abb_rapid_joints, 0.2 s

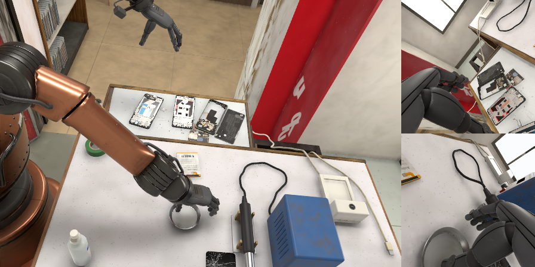R joints -8 78 -36 57 -115 -22 116, 697 -174 108, 0 0 -100, 98 21 0, 68, tips 12 -1 104, 18 79 106, 3 80 105, -11 80 102. L joints -11 30 -19 105 -34 10 23, 561 216 304, 0 0 -100, -100 0 0, 81, tips 13 10 103, 18 -89 104, 3 -89 105, -11 -90 102. Torso joints 190. Camera 607 -564 836, 11 66 -75, 99 1 15
T_ROB_R: MoveAbsJ [-8.4,78.1,-36.4,56.6,-114.5,-21.6,115.9], vmax, fine, tool0;
T_ROB_R: g_MoveTo 68.0;
T_ROB_R: Set_thumb [12.3,-1.2,104.5];
T_ROB_R: Set_index [17.7,79.0,105.7];
T_ROB_R: Set_middle [3.5,80.0,105.0];
T_ROB_R: Set_ring [-10.9,79.9,102.2];
T_ROB_L: MoveAbsJ [-11.2,29.5,-18.9,104.9,-33.7,9.6,22.5], vmax, fine, tool0;
T_ROB_L: g_MoveTo 80.6;
T_ROB_L: Set_thumb [12.6,10.3,103.3];
T_ROB_L: Set_index [17.8,-89.0,104.3];
T_ROB_L: Set_middle [3.3,-89.5,105.3];
T_ROB_L: Set_ring [-10.6,-90.1,102.1];
Set_torso [189.7];

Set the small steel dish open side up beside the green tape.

T_ROB_R: MoveAbsJ [-8.3,76.0,-34.3,60.1,-113.4,-19.9,112.4], vmax, fine, tool0;
T_ROB_R: g_MoveTo 70.0;
T_ROB_R: Set_thumb [12.4,-2.2,104.2];
T_ROB_R: Set_index [17.7,79.9,105.4];
T_ROB_R: Set_middle [3.5,80.5,105.1];
T_ROB_R: Set_ring [-11.0,81.5,101.8];
